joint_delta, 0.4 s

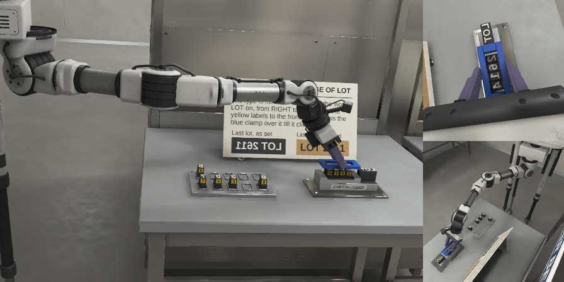R joints 40 92 -96 49 83 -54 -158, 1027 -200 87, 57 -9 -82, -15 -99 0, 45. Torso joints 612. Base. Camera 357 -1301 571, 26 90 -34, 97 -25 7

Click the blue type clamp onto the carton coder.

R498499499500498502502485
